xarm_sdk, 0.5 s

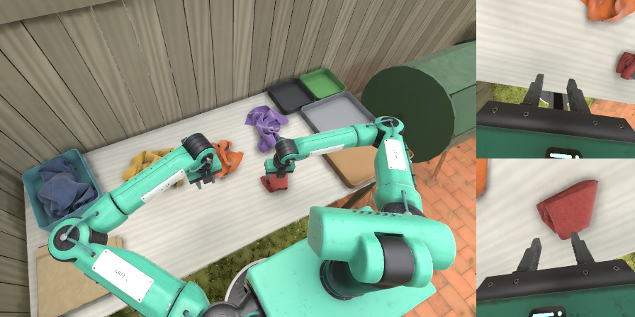R 470 -160 112, 7 4 -100, -34 -94 -6, 50. L 491 131 265, 0 0 -100, 0 -100 0, 40. Base. Camera 87 221 1067, 47 -25 -85, -44 -90 2
right.set_servo_cartesian([469.6, -159.5, 112.0, -176.6, -2.8, -20.2])
right.set_gripper_position(385)
left.set_servo_cartesian([491.5, 131.1, 265.2, 179.8, 0.0, 0.2])
left.set_gripper_position(306)
base.move(0.0, 0.0, 0.0)

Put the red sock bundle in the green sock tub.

right.set_servo_cartesian([464.4, -167.2, 101.8, -171.6, -4.4, -41.0])
left.set_servo_cartesian([491.4, 131.0, 265.2, 179.9, 0.0, 0.2])
